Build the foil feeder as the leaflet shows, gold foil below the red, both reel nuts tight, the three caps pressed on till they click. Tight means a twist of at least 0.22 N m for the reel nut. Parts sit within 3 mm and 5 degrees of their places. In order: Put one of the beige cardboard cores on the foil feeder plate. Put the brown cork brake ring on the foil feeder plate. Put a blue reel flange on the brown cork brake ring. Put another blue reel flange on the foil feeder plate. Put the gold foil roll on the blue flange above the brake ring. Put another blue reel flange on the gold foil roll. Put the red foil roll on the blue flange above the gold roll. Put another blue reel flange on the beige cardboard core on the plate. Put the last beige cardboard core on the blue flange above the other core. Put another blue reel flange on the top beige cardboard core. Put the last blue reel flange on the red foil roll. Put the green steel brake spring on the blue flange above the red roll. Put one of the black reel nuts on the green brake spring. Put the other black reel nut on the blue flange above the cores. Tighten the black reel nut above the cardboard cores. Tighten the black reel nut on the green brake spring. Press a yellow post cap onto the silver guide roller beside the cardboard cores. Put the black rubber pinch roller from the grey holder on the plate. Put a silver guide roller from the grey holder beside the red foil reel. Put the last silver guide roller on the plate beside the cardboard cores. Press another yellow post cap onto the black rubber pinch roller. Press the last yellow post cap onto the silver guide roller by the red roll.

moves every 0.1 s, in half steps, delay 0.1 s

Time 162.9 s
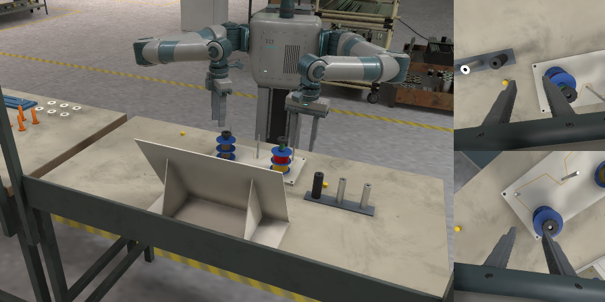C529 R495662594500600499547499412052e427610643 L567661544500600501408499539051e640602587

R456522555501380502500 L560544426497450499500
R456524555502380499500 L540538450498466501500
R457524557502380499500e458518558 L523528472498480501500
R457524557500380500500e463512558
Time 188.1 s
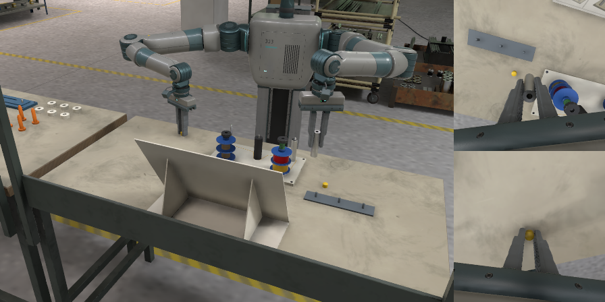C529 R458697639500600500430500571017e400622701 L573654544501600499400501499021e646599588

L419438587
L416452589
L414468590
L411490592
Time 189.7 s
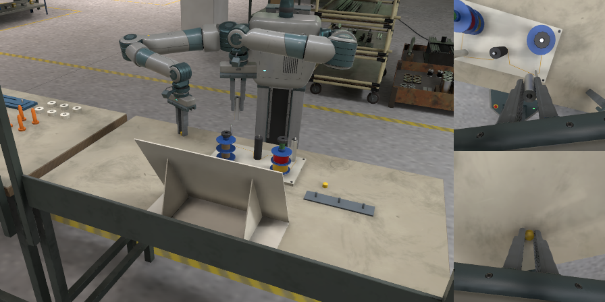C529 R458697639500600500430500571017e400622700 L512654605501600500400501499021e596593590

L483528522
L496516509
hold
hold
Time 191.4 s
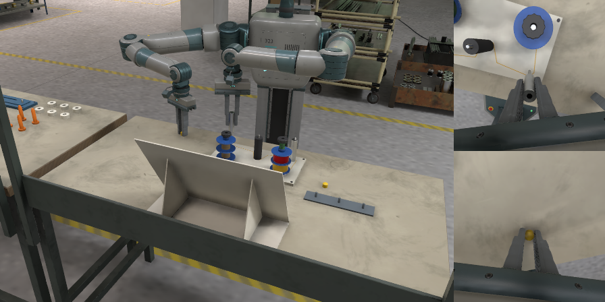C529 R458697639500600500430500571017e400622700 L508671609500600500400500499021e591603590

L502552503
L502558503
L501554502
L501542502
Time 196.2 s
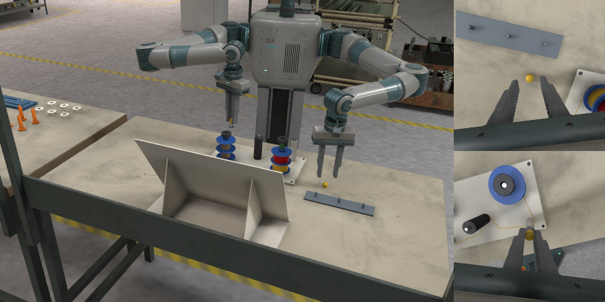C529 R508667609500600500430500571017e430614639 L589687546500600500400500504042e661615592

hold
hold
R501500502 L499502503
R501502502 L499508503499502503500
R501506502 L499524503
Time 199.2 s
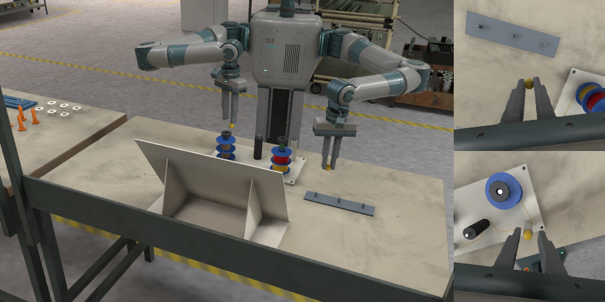C529 R505665608500600500434500575034e429614640 L589679546500600500400500499017e661612592

R387482454
R375492450
R372498447
R372498447
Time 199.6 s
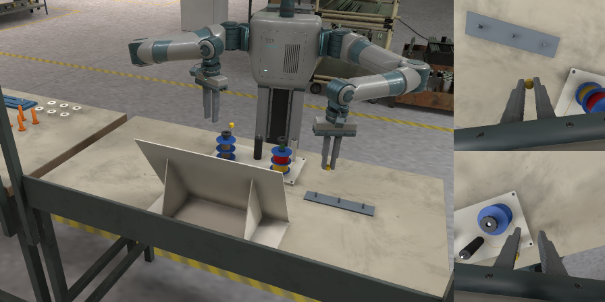C529 R486662600501600501434500575034e421612649 L589679546500600500400500499017e661612592

R378498450
R390498455
R416500467
R447500479
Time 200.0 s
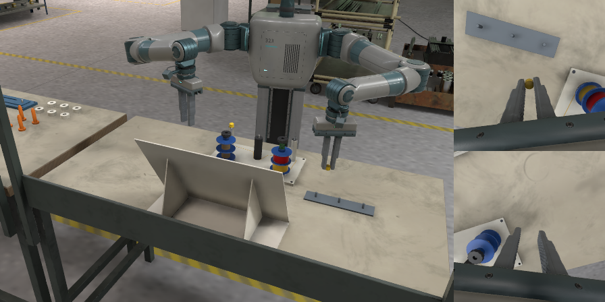C529 R466662591501600501434500575034e416613657 L589679546500600500400500499017e661612592

R475498490
hold
hold
R501498502
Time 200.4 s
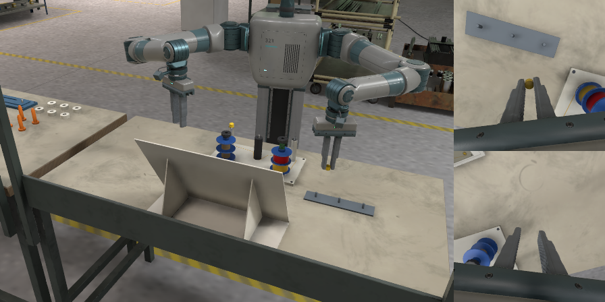C529 R461662589500600500434500575034e415613658 L589679546500600500400500499017e661612592

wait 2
B502500500
B509498500
B518496500
B528494501
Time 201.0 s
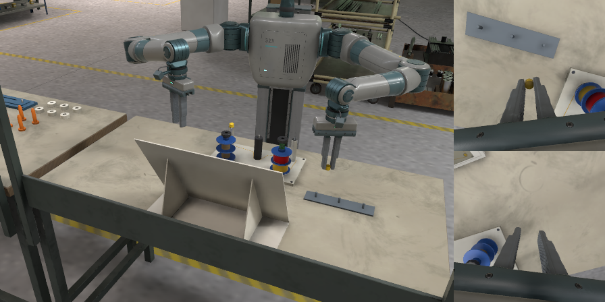C529 R461661589500600500434500575034e414613657 L588678545500600500400500499017e660612590

R498504497 B536492501
B542490501
B546489501
B549489501
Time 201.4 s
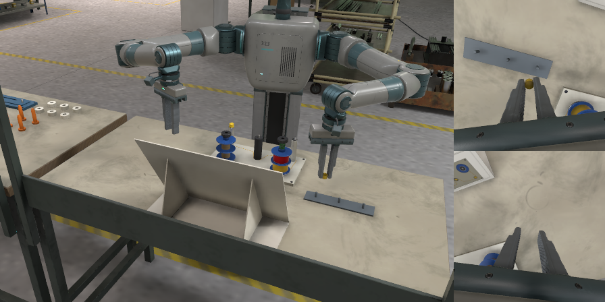C529 R455662573500600500434500575034e408613642 L582679531500600500400500499017e654612577

B549489501
B547490501
B544491501
B539491501
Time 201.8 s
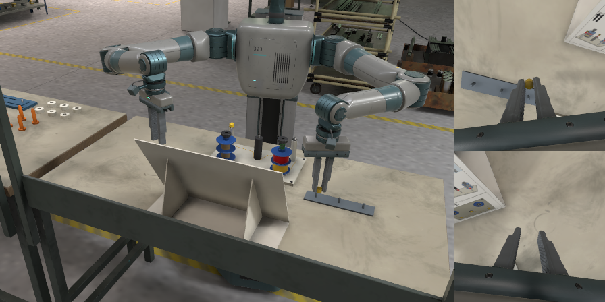C529 R446662553500600500434500575034e400613622 L574679511500600500400500498017e646612557

B531492501
B523495500
B514497500
hold
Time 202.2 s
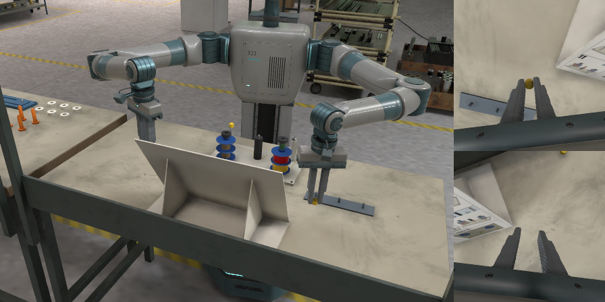C529 R440662539500600500434500575034e394612609 L568679497500600500400500498017e641612544

hold
hold
hold
hold
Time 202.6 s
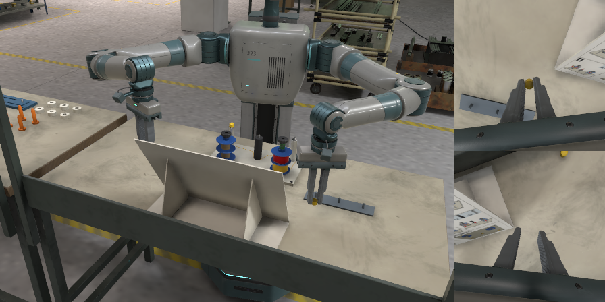C529 R440661539500600500434500575034e393612607 L569678497500600500400500498017e641612543

hold
hold
hold
hold
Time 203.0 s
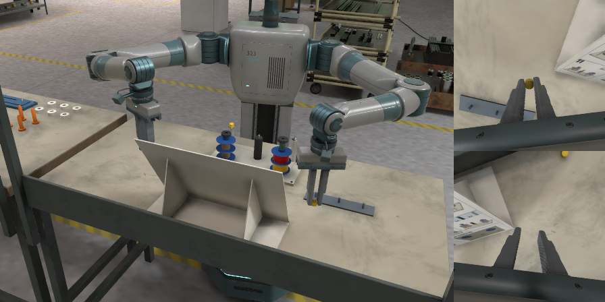C529 R440662538500600500434500575034e394613607 L568679496500600500400500498017e640612542

hold
hold
R495502499 L497494511
R482506494500498500500 L494490525
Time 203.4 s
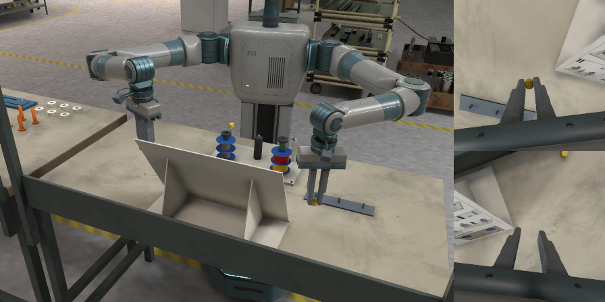C529 R440662538500600500434500575034e393613607 L568679496500600500400500498017e640612543

R455518483 L482476551
R429530473500496500500 L471466579
R405542464500494500500 L459456602
R392546458498492501508 L456452616
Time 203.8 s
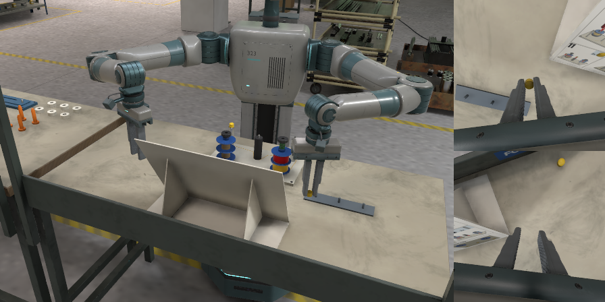C529 R432666535500600501432500574034e393614608 L565675505500600499400500498017e642610543

R386548455498492501500 L456448623
R385550453498492501500 L455448626
R385550453498494501500 L455448626
R387552454498494504500 L453448627e465466489
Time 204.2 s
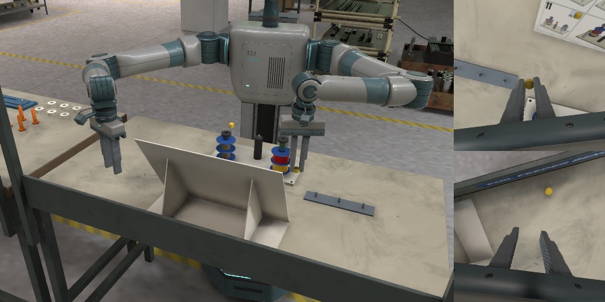C529 R413674527501600501429500570042e392617609 L557666526500600499400500498017e641606543

R398554459498494504500 L453448627e455460488
R415552468498494504500 L453448627e448454487
R443542479 L453452627
R468528487 L453458627
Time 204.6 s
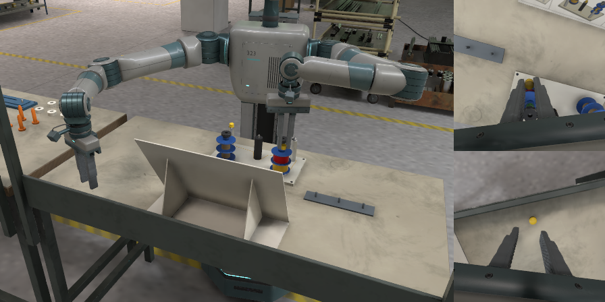C529 R395684520501600501427500568042e395620606 L549658547500600499400500498017e635599541

R490514495 L453478627
L456502628
L454522629
L457536625
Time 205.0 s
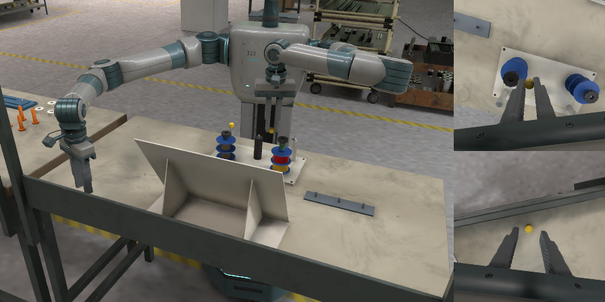C529 R393687519500600500426500568042e396621604 L541655568500600499400500498017e622594539

R501498502500500500500 L461548608e398516490
L470554589e411526493
R503496501 L480548559e443526495
L492536533
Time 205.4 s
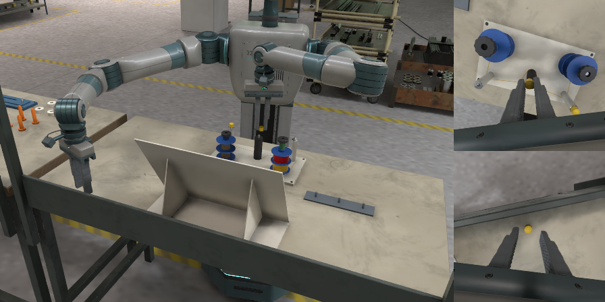C529 R392687519500600500426500568042e396621604 L534663586500600500400500498017e604595537

L498520513
hold
hold
hold
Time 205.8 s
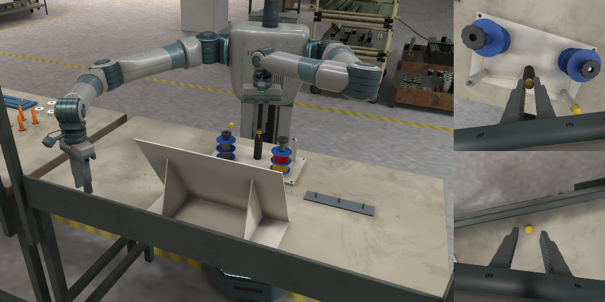C529 R393687519500600500426500568042e396621604 L533667588500600500400500498017e600598536

R502502503 L502500503
R504508502 L502502503
R504522502 L502506503
R505536501 L504510502499500498500
R504544502 L504516502
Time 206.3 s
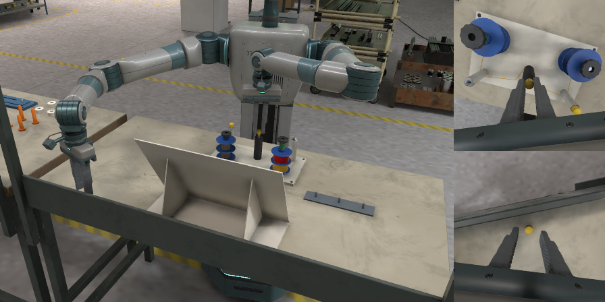C529 R393689519500600500426500568042e396622604 L533668588500600500400500498017e600598536

R504544502 L502518503
R501530502 L502518503
R503516501500500500468 L502516503
R503504501500506500500 L501516502
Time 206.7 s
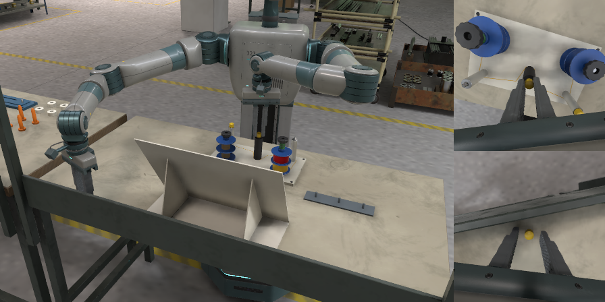C529 R393696519500600500426500568042e397625604 L533671588501600500400501498017e599601536

R504500502500512500500 L501514502
L501514502
L501514502
hold
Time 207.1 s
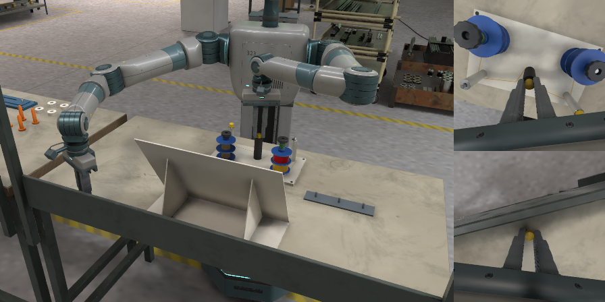C529 R393697519500600500430500571017e397626604 L534672588501600500400501498017e599602536

hold
R503490501 L501502502
R508480502 L501498502
R525464510 L501496502
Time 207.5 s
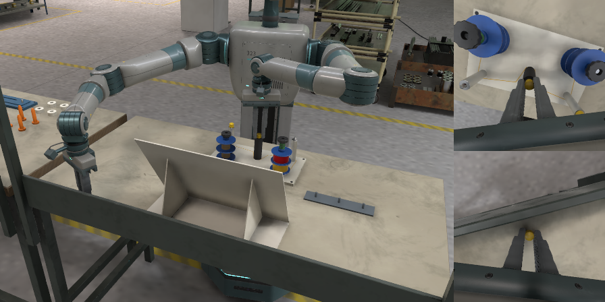C529 R393696519500600500430500572017e397626604 L534672588501600500400501498017e599602536

R548454520 L501496502499500503517
R576454533 L501494502499494503500
R601460542 L501494502498488501500
R618470547
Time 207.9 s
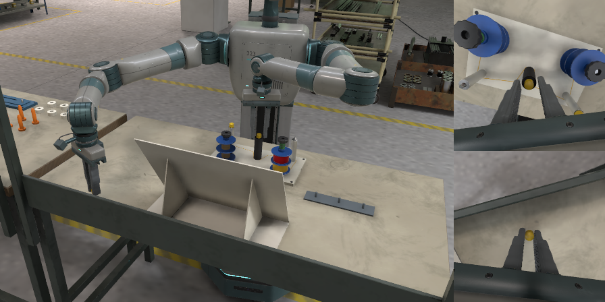C529 R402690522499600500430500572017e395623607 L533672588500600500400500496034e599602536

R625474550 L503496501500494500500
R627476551501500497500 L503490501
R627476551e502498496 L504476500
R629478550e505492490 L513456494
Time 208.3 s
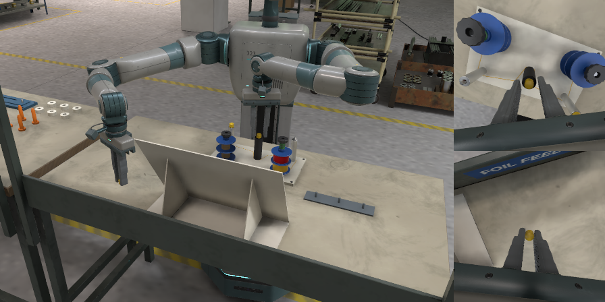C529 R422686530499600499430500572017e393623610 L533671588500600500400500492034e599601536

R630478552e514498477 L528438488
R630478552e519498470 L554436469500502500500
R630476552e523502465 L581446453500504500500
R630476552 L601458438500506500500
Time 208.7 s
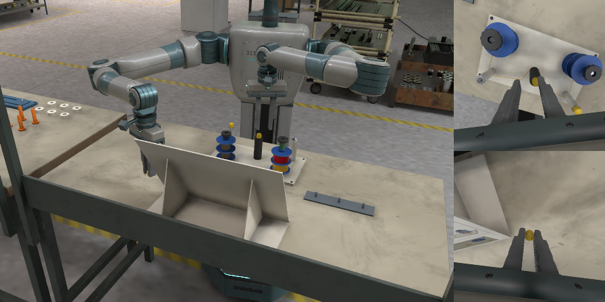C529 R444682538500600499430500572017e394622608 L539662585500600500400500493034e606595537

R630476552 L613468431500506500500
R629478550 L615476432499506498500
R627478551 L617486431499506498500e658514551
R627478551 L617500431499506498500
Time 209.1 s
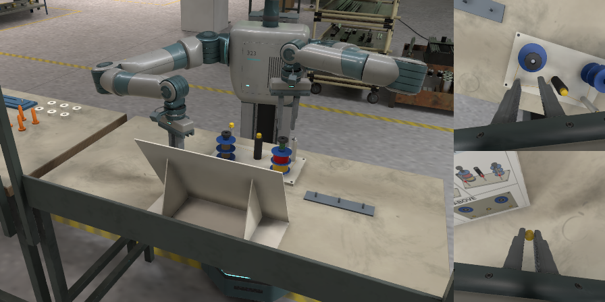C529 R466678547500600499430500572017e399622600 L557656573500600500400499497034e633595541

R627476551 L616512429
R627476551 L616522429499504498500
R627478551e576484425 L616526429499506498500
R626478552e579462426 L616530429499506498500
